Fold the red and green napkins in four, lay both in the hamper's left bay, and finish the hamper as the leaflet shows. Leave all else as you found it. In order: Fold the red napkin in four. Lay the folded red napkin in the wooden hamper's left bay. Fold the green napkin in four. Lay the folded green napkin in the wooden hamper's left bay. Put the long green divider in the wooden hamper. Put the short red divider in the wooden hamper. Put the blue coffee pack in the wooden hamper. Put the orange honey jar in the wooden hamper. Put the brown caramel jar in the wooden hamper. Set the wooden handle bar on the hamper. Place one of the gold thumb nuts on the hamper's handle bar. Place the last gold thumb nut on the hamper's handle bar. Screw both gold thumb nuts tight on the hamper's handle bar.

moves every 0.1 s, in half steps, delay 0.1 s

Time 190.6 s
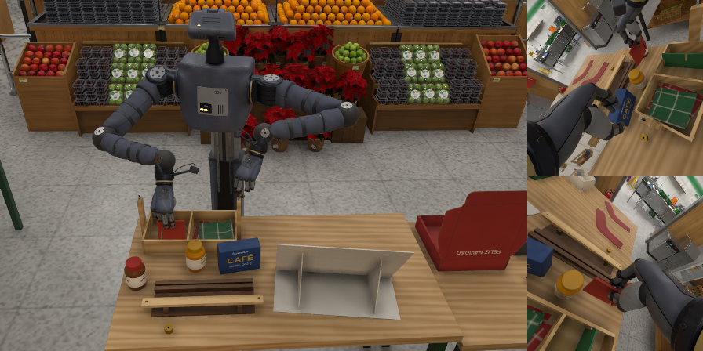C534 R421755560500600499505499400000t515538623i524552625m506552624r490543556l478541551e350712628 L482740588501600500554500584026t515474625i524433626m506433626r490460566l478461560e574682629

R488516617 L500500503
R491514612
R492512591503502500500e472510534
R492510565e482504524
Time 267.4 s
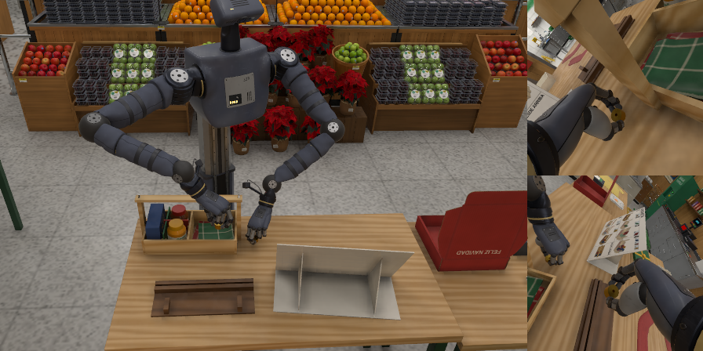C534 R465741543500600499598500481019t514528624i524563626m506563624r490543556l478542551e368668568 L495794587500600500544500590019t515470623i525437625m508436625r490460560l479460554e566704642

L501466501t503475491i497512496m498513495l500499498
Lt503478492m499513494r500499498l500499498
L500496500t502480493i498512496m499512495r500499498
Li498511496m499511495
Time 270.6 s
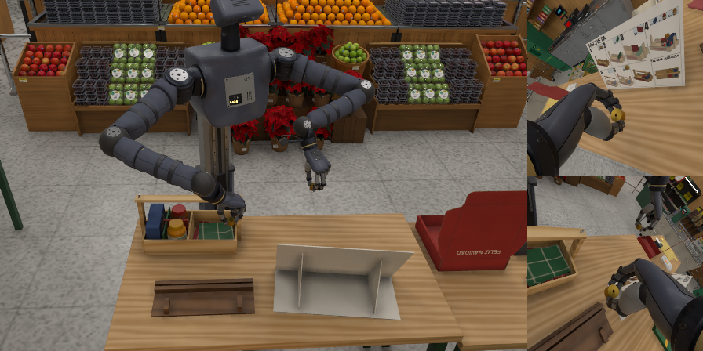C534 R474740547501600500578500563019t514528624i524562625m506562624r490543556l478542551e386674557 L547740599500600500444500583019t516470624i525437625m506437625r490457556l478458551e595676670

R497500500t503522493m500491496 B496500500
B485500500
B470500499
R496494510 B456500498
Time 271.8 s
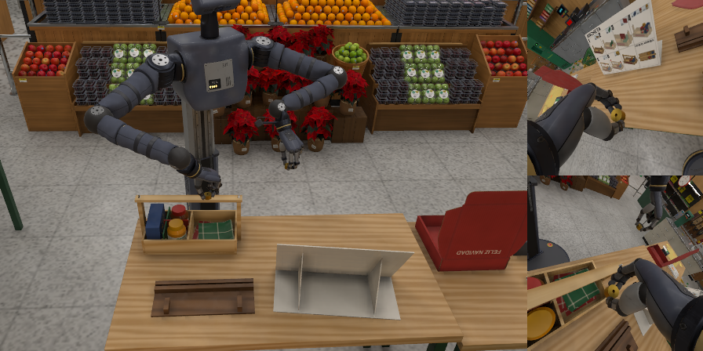C534 R451739581501600499578500563019t514528624i524562625m506562624r490543556l478542551e364674591 L525739633500600499444501583019t516470624i525437625m506437625r490457556l478458551e574676703

B501500476
R497500497 L497500497t501474490i497514495 B500500461
L493498501 B500500448
R490498504500500500500 B500500438
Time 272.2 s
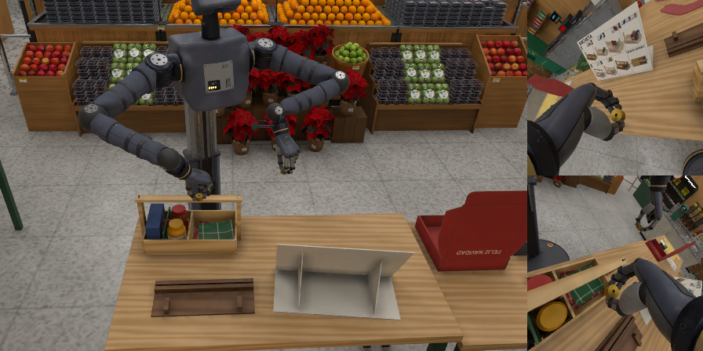C534 R441740579500600500583500556019t514528624i524562625m506562624r490543556l478542551e356674596 L519740624500600500451500587019t516470624i525437625m506437625r490457556l478458551e573676694

B500500431
L500500497500502500500 B500500427
B500500425
B500500427
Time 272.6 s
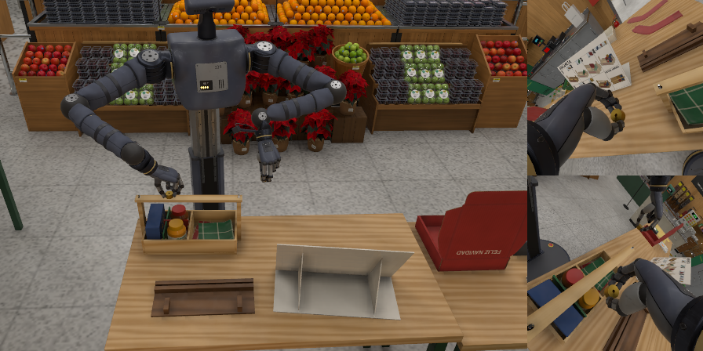C534 R414740582500600500593500537019t514528624i524562625m506562624r490543556l478542551e335674615 L499740610500600500471500596019t516470624i524437625m506436625r490457556l478458551e568677667

B500500432
B500500440
B500500450
R503498500 B500500462
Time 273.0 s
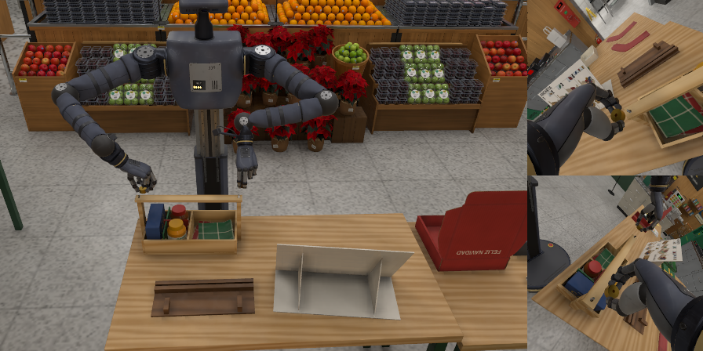C534 R390740589500600500598500519019t514528624i524562625m506562624r490543556l478542551e319674638 L479740600500600500490500600019t516470624i524437625m506436625r490457556l478458551e557676642

B500500476
R504498499 L504500501 B500500490
R506498500t502523492 L506500503500498500500
hold
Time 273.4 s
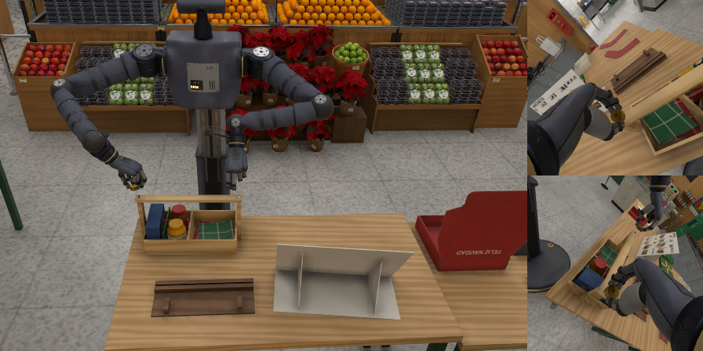C534 R383740592500600500599500512019t514528624i524562625m506562624r490543556l478542551e314674648 L472740598500600500496500600019t516470624i524437625m506436625r490457556l478458551e551676633

hold
hold
hold
R500500500500492500500 L500500500500496500500
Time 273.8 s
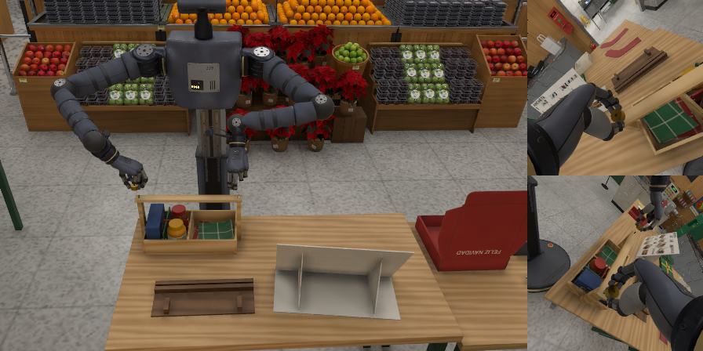C534 R384740592500600500599500513019t513528624i524562625m506563624r490543556l478542551e314674647 L473740598500600500495500600019t516470624i524437625m506436625r490457556l478458551e551677633

R501500501500484500500 L503500500500492500500
R503500500500476500500 L504502499500492500500
R504502499500468500500 L504502499500492500500
R504502499500466500500 L504502499500488500500
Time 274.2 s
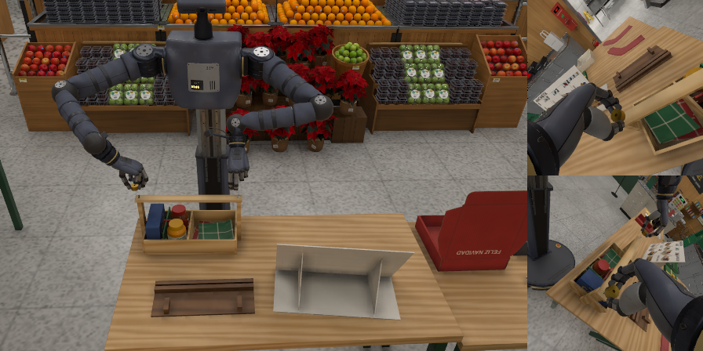C534 R384740592500600500597500526019t513528624i524562625m506563624r490543556l478542551e315675645 L474740598500600500490500600019t516470624i524437625m506436625r490457556l478458551e551677633

R503502500500466500500 L504502499500486500500
R501502501500464500500 L504502499500484500500
R503502500500464500500 L504504499500484500500
R503502500500466500500t504522493m500490496 L507504499500484500500
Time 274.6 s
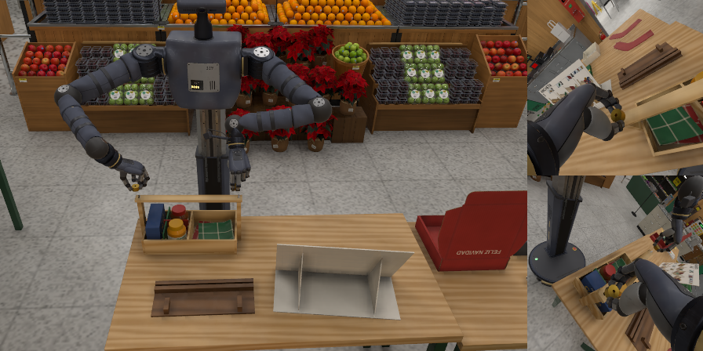C534 R384741592501600500586500551019t513528624i524562625m506563624r490543556l478542551e320677640 L474741598500600500480500598019t516470624i524437625m506436625r490457556l478458551e549679632

R503502500500466500500 L507504499500482500500
R503502500500464503500e524498473 L506504497500482500500
R503502500500464503500 L504502499500484500500
R503502500500466500500 L506502497500484500500
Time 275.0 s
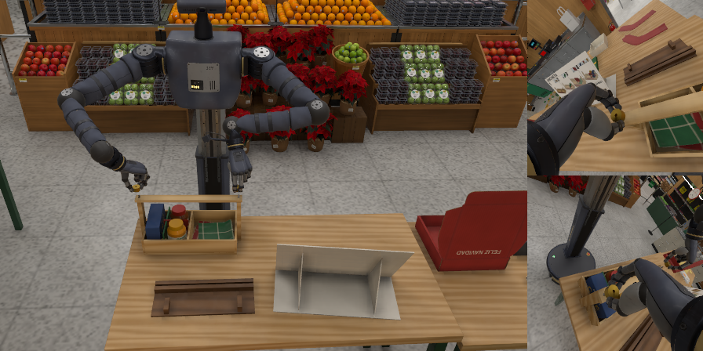C534 R385741592500600500570500571019t514528624i524562625m506562624r490543556l478542551e324678634 L476742597500600500468500595019t516470624i524437625m506436625r490457556l478458551e548681631

R501502501500466500500 L504502499500482500500
R501502501500466500500 L504504499500482497500
R501502501500464500500 L504504499500484497500e490502490
R503502500500464500500 L506502497500484500500
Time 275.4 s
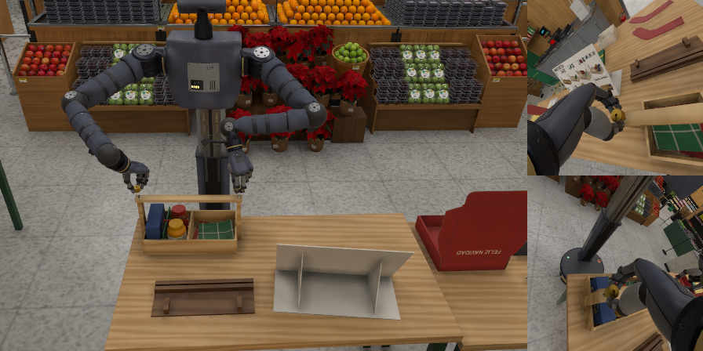C534 R385742592501600500550500587019t514528624i524562625m506562624r490543556l478542551e329678630 L477743597501600500456500590019t516470624i524437625m506436625r490457556l478458551e545683630

R503504500500466500500e522492477 L506502497500484500500
R504504501501466501500 L504502499500488500500
R504502501500466503500 L503500500500490500500
R503502500499472501500 L503500500500492500500
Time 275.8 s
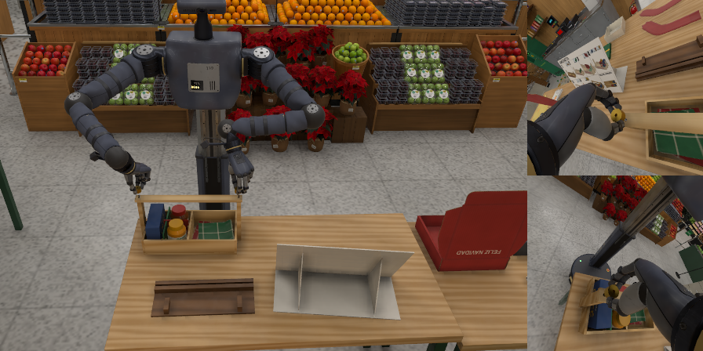C534 R386743592500600500526500597019t514528624i524562625m506562624r490543556l478542551e334677625 L478743596500600500447500585019t516470624i524437625m506436625r490457556l478458551e544684629

R500502500500480500500 L503502500500492500500
hold
R500498500500496500500
R500498500
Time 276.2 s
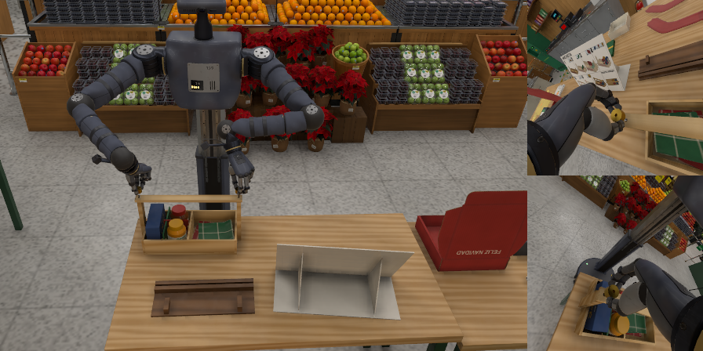C534 R386743592500600500514500599019t514528624i524562625m506562624r490543556l478542551e337678623 L478743596500600500443500582019t516470624i524437625m506436625r490457556l478458551e543685629

Lt502473490i497515495m499513495
R501500501500496500500
R501500501500466500500
R499500501500438500500e527486479
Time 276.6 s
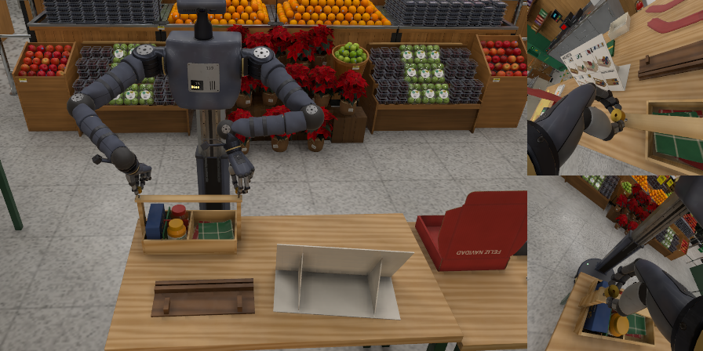C534 R386743592500600500509500600019t514528624i524562625m506562624r490543556l478542551e337678623 L478743596500600500443500582019t516470624i524437625m506437625r490457556l478458551e543685629

R500498500500452500500
R501498501500482500500 Lt502475491m500512495
hold
R499498501500500500500
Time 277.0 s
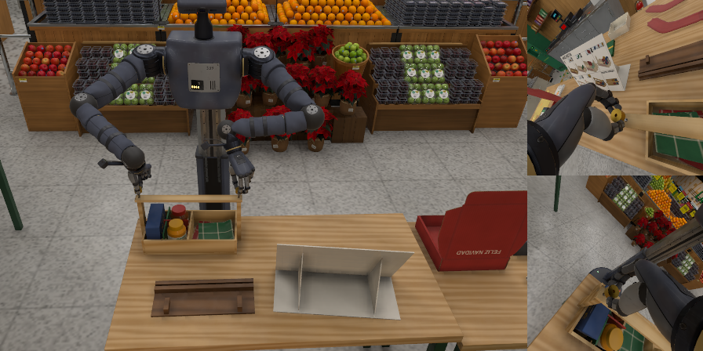C534 R386743593500600500481500598019t514528624i524562625m506562624r490543556l478542551e341676620 L478744596500600500443500582019t516471624i524437625m506437625r490457556l478458551e543684629

hold
hold
R501510499 L500510503
R501518499t505522493 L499518504
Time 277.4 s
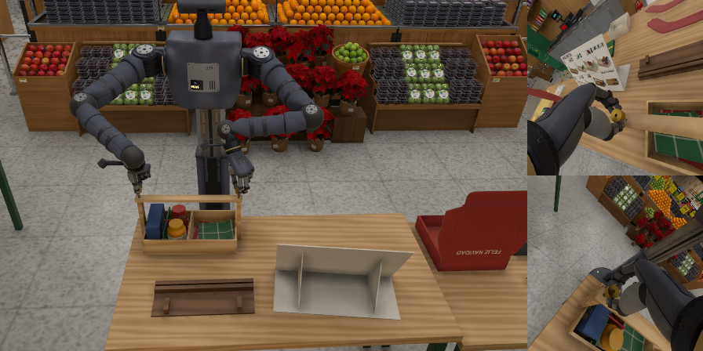C534 R386744592500600500482500598019t514528624i524562625m506562624r490543556l478542551e341676620 L478744596500600500443500582019t516471624i524437625m506437625r490457556l478458551e543685629

R500516500 L499516504t501476491i497514495m500511495
R500508500 L500508500
R499506501 L499506499
R500506503
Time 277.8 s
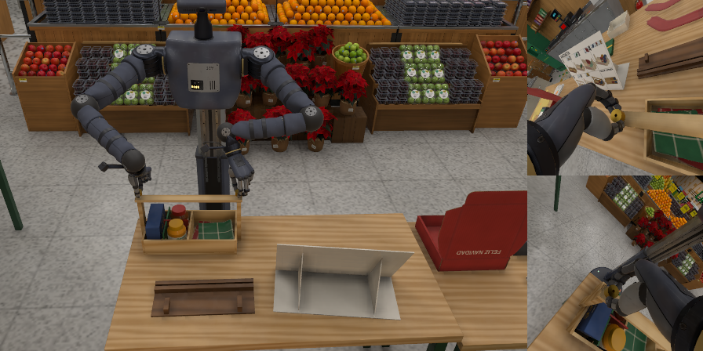C534 R386746592500600500482500598019t515528624i524562625m506562624r490543556l478542551e341677620 L478747596500600500443500582019t515471624i523437625m506437625r490457556l478458551e542686629

R500506500 L499504501t502475491
R500508500 L499506501
R500510500t502522493i497487496m500491496 L500506500
R500512500 L500506500
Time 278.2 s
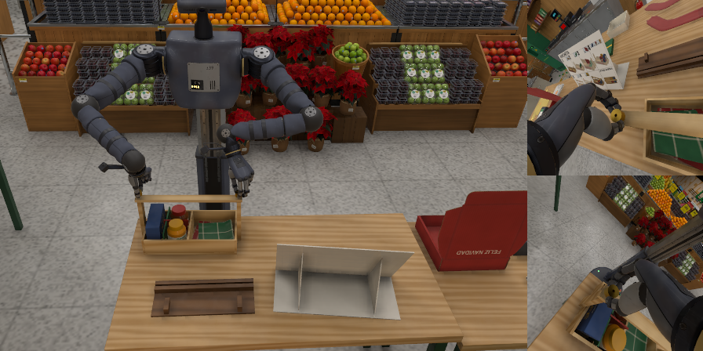C534 R386747592500600500482500598019t515528624i524562625m506562624r490543556l478542551e342678620 L478748596500600500443500582019t515471624i523437625m506436625r490457556l478458551e542687629

hold
R500512500
Rt502523492
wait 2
R500500500t502525491i498486495m500490496
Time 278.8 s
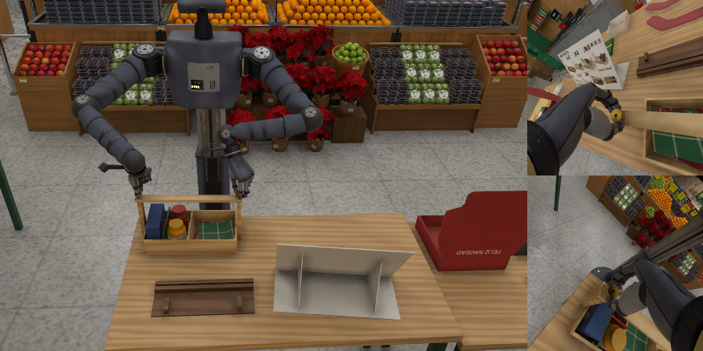C534 R386747592500600500482500598019t515528624i524563625m506562624r490543556l478542551e342678620 L478748596500600500443500582019t515471624i523437625m506436625r490457556l478458551e542687630

R500490500i498485495
R500490500
hold
Rt503524492i497486495
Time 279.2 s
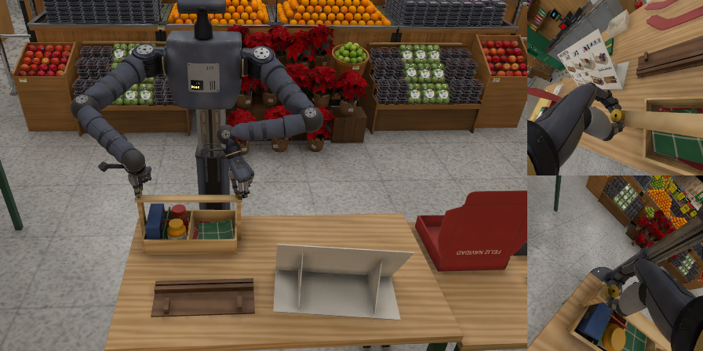C534 R386746592500600500482500598019t514528624i524562625m506562624r490543556l478542551e341677620 L478749596500600500443500582019t515471624i523437625m506436625r490457556l478458551e542687630

Rt503522493i497487496m500490496
hold
Rt503521493i497488496m500491496
Rt503520494m500492497
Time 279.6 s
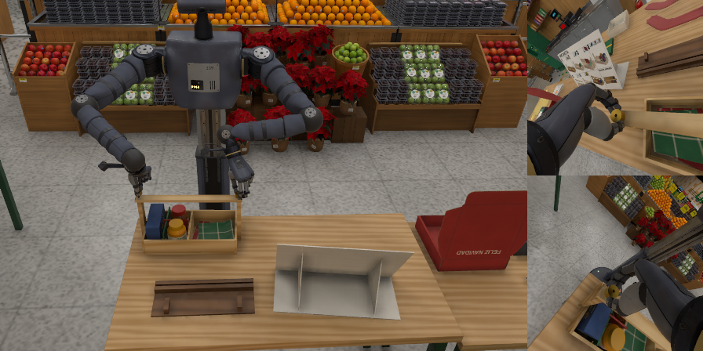C534 R386745592500600500482500598019t514528624i524562626m506563624r490543556l478542551e341677620 L478749596500600500443500582019t515471624i523437625m506436625r490457556l478458551e542687630

R500502503t503519494i498489496
R499504504
Rt503518494
R499504501
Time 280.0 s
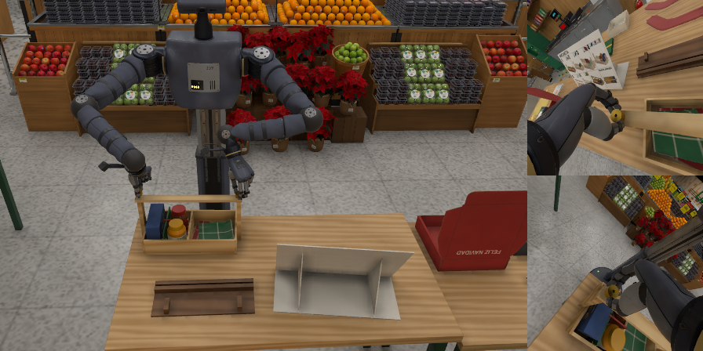C534 R386746593500600500482500598019t514528624i524563626m506563624r490543556l478542551e341677620 L478749596500600500443500582019t515471624i523437625m506436625r490457556l478458551e542687630

R500506500t502519494
R500506500t503522493i498488496m500491496
R500506500t503523492i498487495m500490495
R499506501t504524492
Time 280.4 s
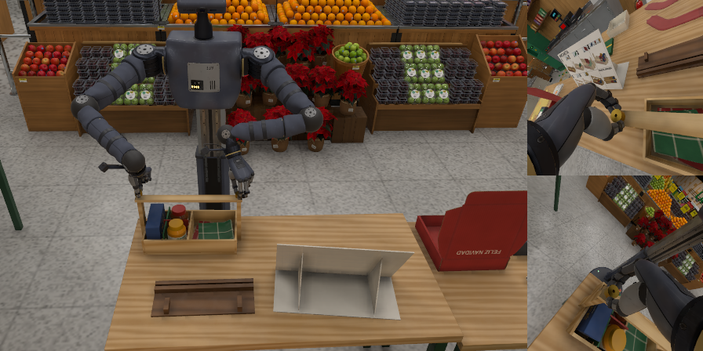C534 R386747593500600500482500598019t514528624i524562625m507563624r490543556l478542551e341678620 L478749596500600500443500582019t515471624i523437625m506436625r490457556l478458551e542687630

R499506501
R499506501
Rt504525492
hold
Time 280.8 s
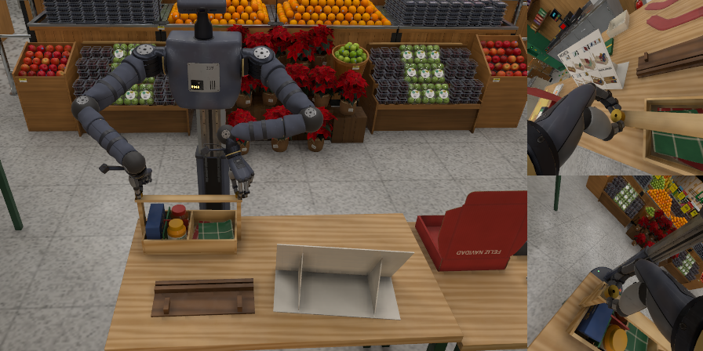C534 R386748593500600500482500598019t513528624i524562625m507563624r490543556l478542551e342679620 L478749596500600500443500582019t515471624i523437625m506437625r490457556l478458551e542687630

Rt505524492i497488496m499490496
hold
hold
R499500499t505522493i498489496
R500502500 L499500501
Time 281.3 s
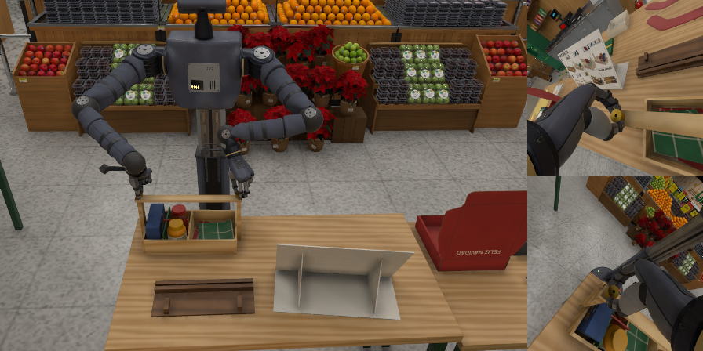C534 R386748593500600500482500598019t513528624i523562625m507563624r490543556l478542551e342679620 L478749596500600500443500582019t515471624i523437625m506437625r490457556l478458551e542687630

L500500500
R499504501500506500500 L500500500500506500500
R499504501500542500500e482500510 L500500500500542500500e531474514
R499504501500582500500 L499500499500582500500
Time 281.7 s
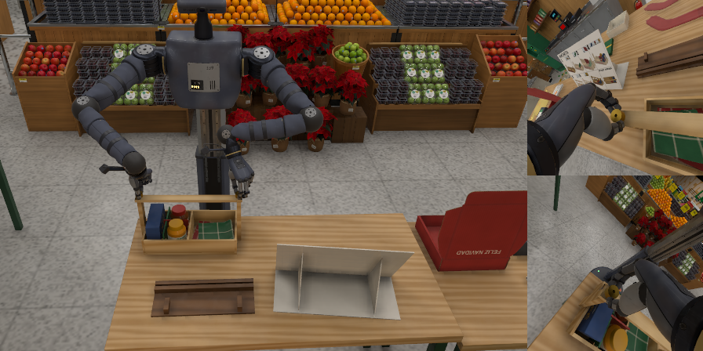C534 R386749593500600500483500599019t513528624i523562625m507562624r490543556l478542551e342679620 L478749596500600500444500583019t515471624i523437625m506437625r490457556l478458551e542687630

R497502500500602500500 L500500500500602500500t501474490m500512495e574444545
R497502500500606500500 L500502500501606501500
R497504500500606500500t505523492e435500557 L499502501501606501500
R497504500500606500500 L499502501500604500500
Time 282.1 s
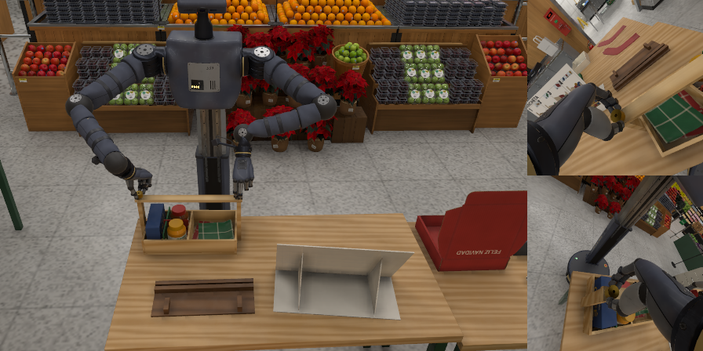C534 R387749593500600500548500588019t513528624i524562625m507562624r490543556l478542551e332680628 L478749596501600500508500600019t515471624i523437625m506437625r490457556l478458551e556677638

R497504500500598500500 L499502501500596500500e520440511
R497502500499588499500 L497502503501586501500
R497502500499570499500t506524492i498487496m499489495 L499502501501570501500
R496502501500546497500e480498526 L499500499501546501500e479438470
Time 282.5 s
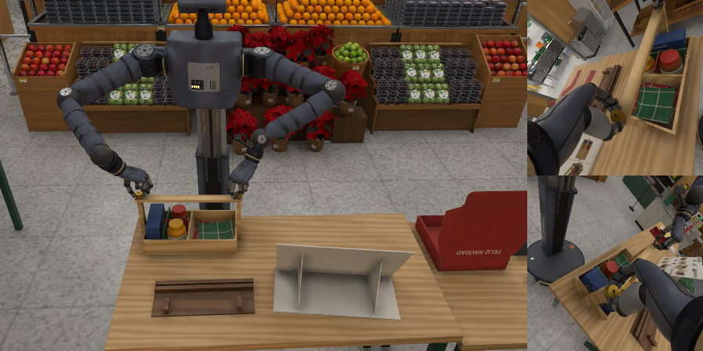C534 R387749592499600500593501536019t514528624i524562625m507563624r490543556l478542551e320679640 L478749597501600500571499570019t514471624i523437625m507436625r490457556l478458551e561664641

R496502501501528499500 L497500500501528501500t504473490
R499502501500522500500 L497500500500520500500e472454472
R499502501500522500500 L497502503500520500500
R497502503500520500500t504522493m500490496 L500500500501520499500e459448468
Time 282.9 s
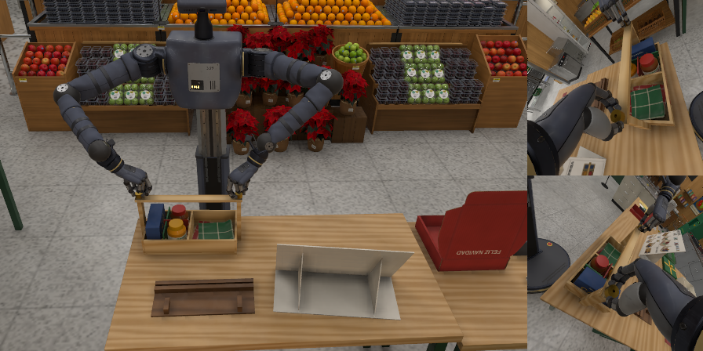C534 R386749592500600500599500510019t515528624i524562625m506562624r490543556l478542551e316678645 L478749597500600500587500549019t514471624i523437625m507437625r490457556l478458551e556652635

R497502503500520500500e490488510 L499500499501518499500
R497502503500520500500 L497502500499518499500e497508497
R499502501500520500500 L497500500500520500500
R499502501500520500500 L497500500500522500500t503473490m499510496
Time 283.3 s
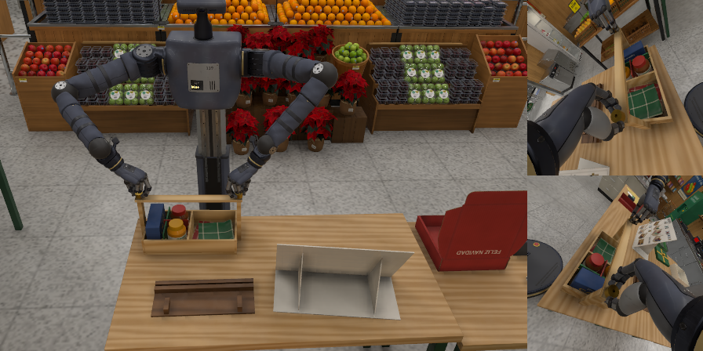C534 R386749592501600500600499493019t514528624i524562625m506563624r490543556l478542551e313676648 L478749596500600499594500535019t515472624i523437625m507437624r490457556l478458551e553649633

R499504501500522500500t504521493i497488496m500490496 L497502500500524500500
R496504501501536501500m500491496e497498509 L497502500500536500500e518564518
R496504501501554501500 L499500499500554500500e509576511
R497504503499564501500i498488496 L499500499501564501500
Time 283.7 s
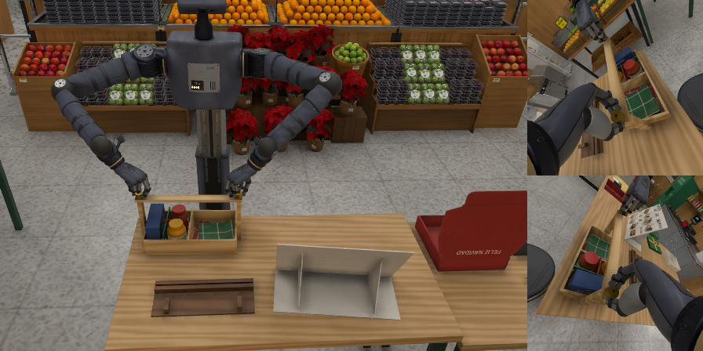C534 R386749592500600500597500476019t514528624i523563625m506563624r490543556l478542551e312675651 L478749596501600500598500518019t516472624i523438624m506438624r490457556l478458551e557658635

R497504503500566500500e486502528 L499500499501566501500
R497504503501568499500e492528531 L497500500500568500500t501474491i499513495
R497504503500568500500e497542531 L497500500499568499500
R499504504501576501500t505522493i498487496m499489496e506558528 L499500499500576500500
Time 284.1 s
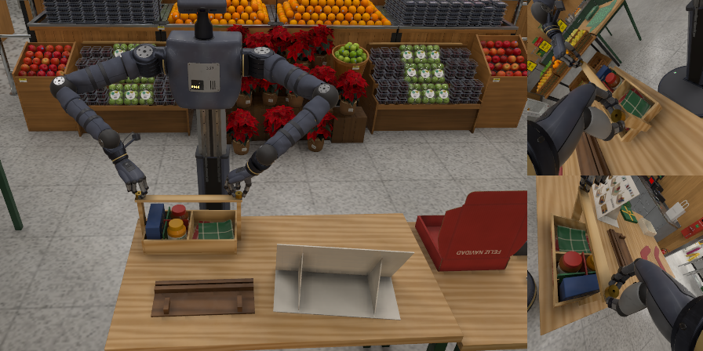C534 R386749592500600500575500434019t514528624i523563625m507563624r490543556l478542551e309676656 L478749596500600500595500470019t516472624i523437625m506438624r490457556l478458551e553667633

R497504503501586501500e516570518 L497502500501586499500
R499504501500596500500 L497502500500596497500
R499504501500602500500 L499500501499602499500e423500450
R499504501500606500500 L499500501501604499500
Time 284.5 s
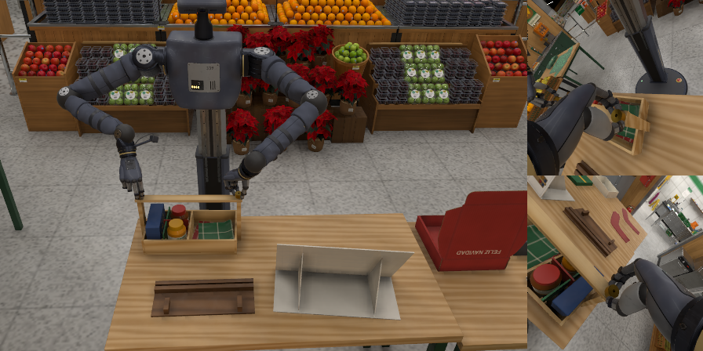C534 R386749592500600500524500403019t514529624i523563626m506563624r490543556l478542551e312689660 L478749596500600500561500421019t516471624i524437624m506438624r490457556l478458551e542669623

R499504501501608501500t503520494m500490496 L497500500501606499500e422494459
R500502503501588501500 L497500500500586497500
R500502503500546503500 L497500500500546497500
Rt503520494i498489496m500492496
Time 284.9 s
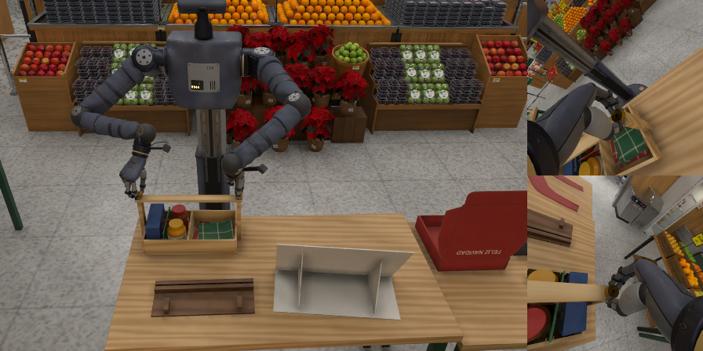C534 R386749593501600500453500411019t515528624i523563626m506562624r490543556l478542551e325704653 L478749596499600500494500400019t516471624i524437624m506438624r490457556l478458551e527668616

R500502503501502501500
hold
Rt501510497i499493498m500495498 Lt499486496i498508498m500505498
Rt500501500i500499500m500499500 Lt500499500i500501500m500501500
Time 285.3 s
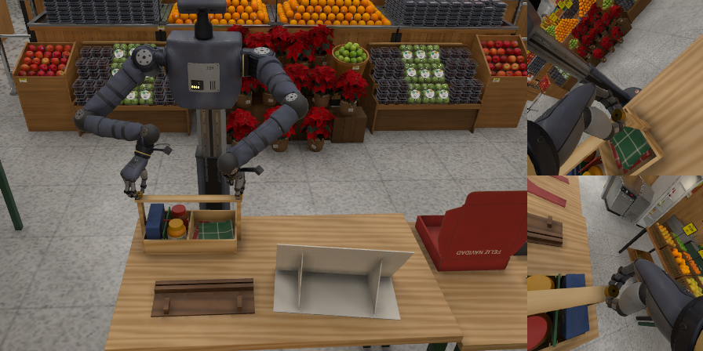C534 R386749593500600500448500415020t514528624i523563626m506563624r490543556l478542551e327706652 L478749596500600500488500401019t517471624i524437625m506437625r490457556l478458551e526668615

Rt500498500i500501500m500501500 L499500501t500501500i500499500m500499500
Rt500497500i500502500m500502500 Lt500502500i500498500m500497500
Rt500496500i499503500m500503500 L500500500t499503500i500496500m500496500
Rt500493500i499508500m500507500r500499502l500499501 Lt499507500i500492500m500492500r500501502l500501501
Ri500511499m500509500l500498504 Lt499508500i500491500m500492500r500501504l500501503
